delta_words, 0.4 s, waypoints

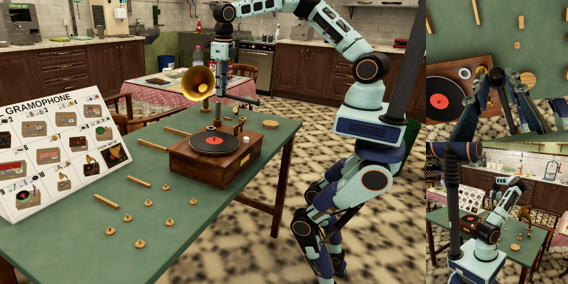R 42 295 1140, 0 100 0, 44 -1 90, 31. Base. Camera 530, 1 42 91, 100 -3 0

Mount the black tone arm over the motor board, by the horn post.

R left 13 down 6 near 47 tipnear 2 cw 5 tipright 4 close 10 B500500500
